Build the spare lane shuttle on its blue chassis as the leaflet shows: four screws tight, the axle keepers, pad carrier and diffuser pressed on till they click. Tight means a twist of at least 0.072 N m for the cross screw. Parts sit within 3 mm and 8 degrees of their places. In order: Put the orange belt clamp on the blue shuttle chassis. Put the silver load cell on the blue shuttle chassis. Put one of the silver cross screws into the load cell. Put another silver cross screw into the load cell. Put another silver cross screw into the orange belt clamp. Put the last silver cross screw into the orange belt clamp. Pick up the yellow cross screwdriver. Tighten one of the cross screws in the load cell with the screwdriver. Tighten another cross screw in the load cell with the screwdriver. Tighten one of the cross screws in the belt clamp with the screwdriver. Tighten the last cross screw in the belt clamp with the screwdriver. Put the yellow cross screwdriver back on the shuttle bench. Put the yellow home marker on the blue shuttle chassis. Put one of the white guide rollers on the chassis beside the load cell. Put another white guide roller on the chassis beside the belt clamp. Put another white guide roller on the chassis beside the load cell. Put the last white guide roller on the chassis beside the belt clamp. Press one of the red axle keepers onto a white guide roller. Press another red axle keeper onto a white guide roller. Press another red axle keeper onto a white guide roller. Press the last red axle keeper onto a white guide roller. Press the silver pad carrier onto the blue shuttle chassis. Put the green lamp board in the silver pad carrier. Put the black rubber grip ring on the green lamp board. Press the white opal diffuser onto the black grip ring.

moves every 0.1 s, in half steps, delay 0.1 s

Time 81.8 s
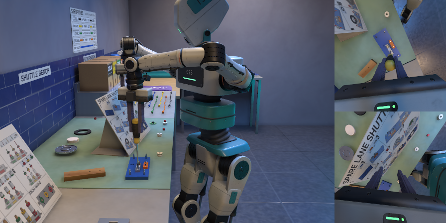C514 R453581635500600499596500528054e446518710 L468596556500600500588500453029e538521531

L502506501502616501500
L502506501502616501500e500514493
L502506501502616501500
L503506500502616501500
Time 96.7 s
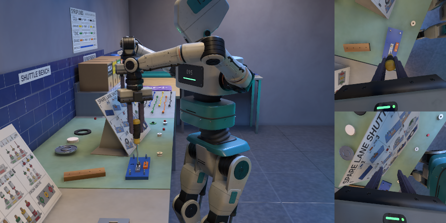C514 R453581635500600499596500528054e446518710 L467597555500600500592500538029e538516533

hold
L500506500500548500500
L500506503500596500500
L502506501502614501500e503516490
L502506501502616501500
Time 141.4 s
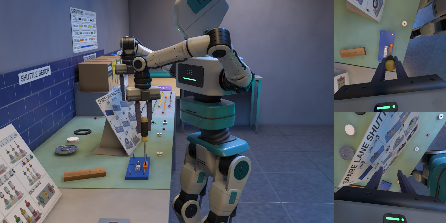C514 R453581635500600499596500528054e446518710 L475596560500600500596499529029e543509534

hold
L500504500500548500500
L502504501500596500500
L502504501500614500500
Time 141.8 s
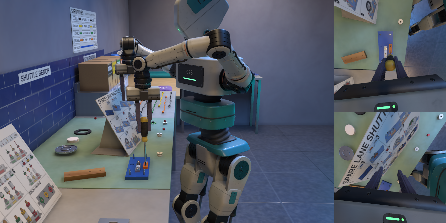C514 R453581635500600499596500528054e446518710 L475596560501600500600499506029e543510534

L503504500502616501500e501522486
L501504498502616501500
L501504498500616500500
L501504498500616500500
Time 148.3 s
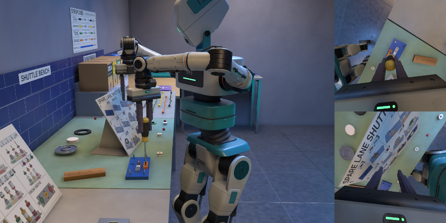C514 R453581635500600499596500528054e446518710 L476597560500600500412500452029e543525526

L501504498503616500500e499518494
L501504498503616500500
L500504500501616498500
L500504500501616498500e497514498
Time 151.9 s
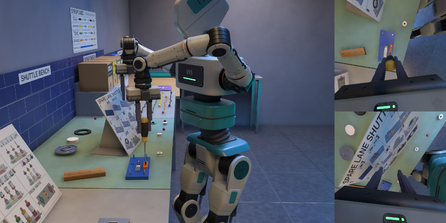C514 R453581635500600499596500528054e446518710 L475597560500600500596500529029e543509535

L502506501500548500500
L502506501500596500500e501518486
L503506500500614500500
L503506500502616501500
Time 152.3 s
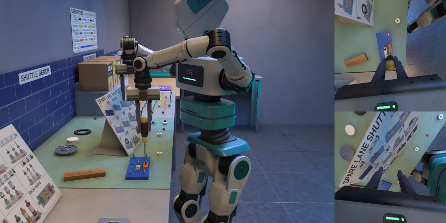C514 R453581635500600499596500528054e446518710 L475597560501600500600499495029e543510534

L501504498503616500500
L501504498501616498500
L501504498500616500500e501522488
L503504500502616501500
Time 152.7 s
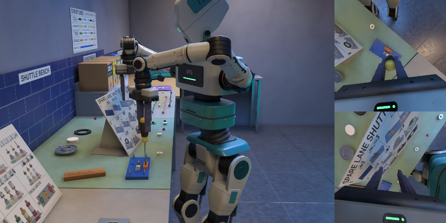C514 R453581635500600499596500528054e446518710 L475597560501600500562499421029e543516530

L501504498502616501500
L501504498503616500500
L501504498501616498500e499518492
L501504498500616500500
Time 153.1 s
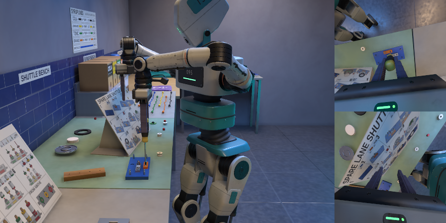C514 R453581635500600499596500528054e446518710 L476597560500600500480500402029e543521528

L501504498502616501500
L501504498503618500500
L498504499501618498500e499516494
L500504500501616498500
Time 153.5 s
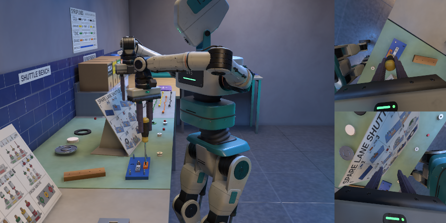C514 R453581635500600499596500528054e446518710 L476597560500600500413500452029e543525526

L500504500501616498500
L501504498503616500500
L501504498503616500500e498514496
L500504500501616498500
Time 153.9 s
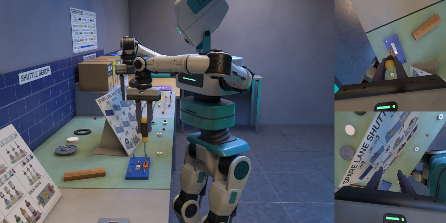C514 R453581635500600499596500528054e446518710 L476597559500600500406500535029e542528525

L499504502501616498500
L500502500501608498500
L500496500501568498500
L503490500500518500500
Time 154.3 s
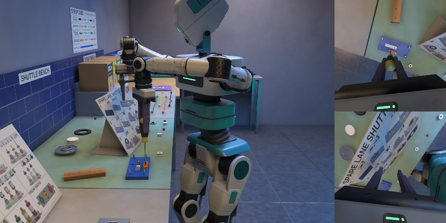C514 R453581635500600499596500528054e446518710 L475597559500600500464500593029e542531524

L503490500500458500500e503484502
L500496500500410500500e501480506
L500498500500390500500
L502500501500386500500
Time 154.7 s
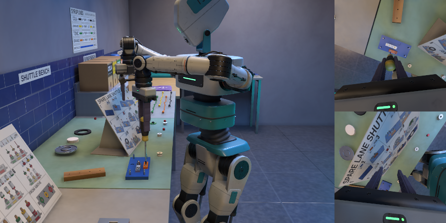C514 R453581635500600499596500528054e446518710 L476595559500600500442500582029e542529525

L502500501500386500500
L502500501500386500500e504482505
L500498500500386500500
L502498501500386500500
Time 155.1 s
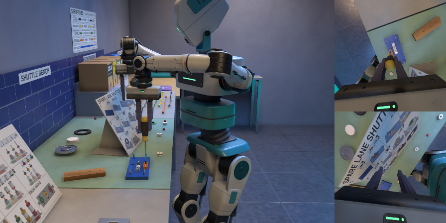C514 R453581635500600499596500528054e446518710 L476596559501600500400501509029e543526526

L502500501500386500500
L500500503500386500500e502478507
L499498502500386500500
L499498502497386500500
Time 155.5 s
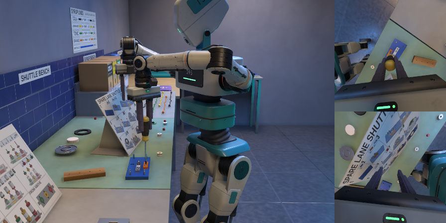C514 R453581635500600499596500528054e446518710 L476596560501600500428501430029e543523527

L499500502500386500500
L499500502500386500500e502478511
L500500500500386500500
L497498500498386499500
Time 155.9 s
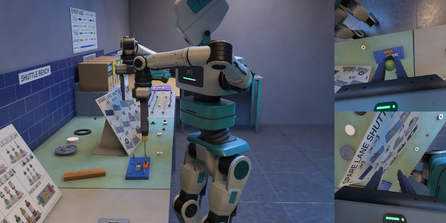C514 R453581635500600499596500528054e446518710 L476596560500600500507500400029e543518529

L498498499498386499500
L498500499500388500500e501472516
L500500500499388502500
L500498500498386499500
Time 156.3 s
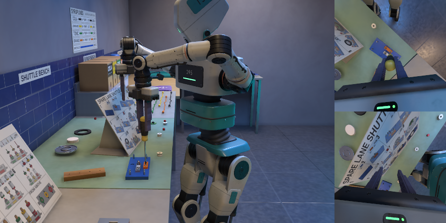C514 R453581635500600499596500528054e446518710 L475596560500600500580500440029e543513532

L500500500500386500500
L498500499500394500500
L500508500500434500500
L498512499500476500500
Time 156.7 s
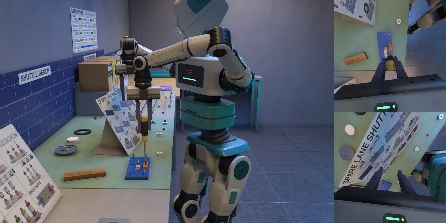C514 R453581635500600499596500528054e446518710 L475596560500600500598500519029e543508535

L500510500
L500506500
hold
hold
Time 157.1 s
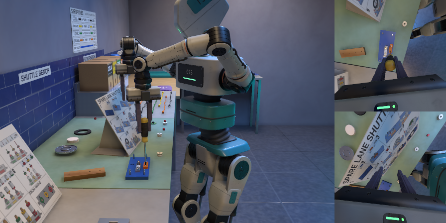C514 R453581635500600499596500528054e446518710 L475597560500600500595500530029e543508535

L500506500500550500500
L502506501500598500500e501520486
L502506501500614500500
L503506500502616501500
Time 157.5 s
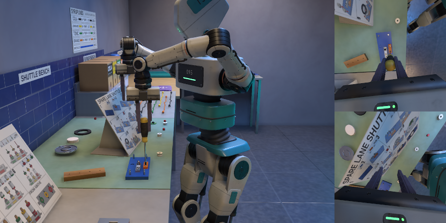C514 R453581635500600499596500528054e446518710 L475597560500600500600500495029e543510534

L501506498503616500500
L501506498503616500500
L501506498502616501500e501522486
L503506500502616501500
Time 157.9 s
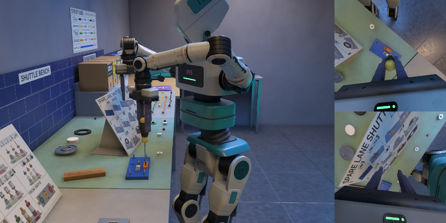C514 R453581635500600499596500528054e446518710 L476597560501600500561499421029e543516530

L500504500500616500500
L500504500500616500500
L501504498503616500500e503522490
L501504498503616500500
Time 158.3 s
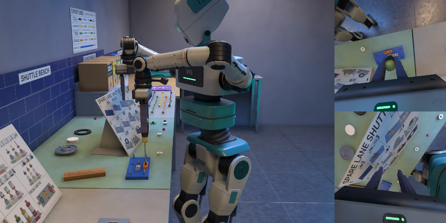C514 R453581635500600499596500528054e446518710 L476597560501600499480499402029e542520528

L501504498503616500500
L501504498503616500500e500520490
L501504498503616500500
L500504500501616498500
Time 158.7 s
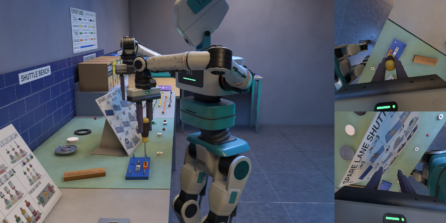C514 R453581635500600499596500528054e446518710 L476597560500600500413500451029e543524526

L500504500501616498500
L500504500501616498500e498516496
L500504500503616500500
L500504500501616498500
